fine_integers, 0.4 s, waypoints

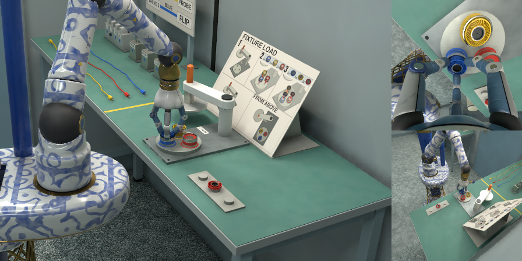R 359 287 65, 0 0 -100, 77 -63 0, 34, tips 0 -24 146, 22 13 146, -23 13 146. Base. Camera 164 -1487 973, 14 88 -45, 99 -13 4
35859,28675,6464,28366,13449,-103,3421,0,-2407,14563,2153,1270,14560,-2280,1300,14583,0,0,0

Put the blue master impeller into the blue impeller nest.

35852,28695,6307,28372,13485,40,3928,0,-2727,14567,2423,1434,14590,-2540,1478,14622,19,19,0
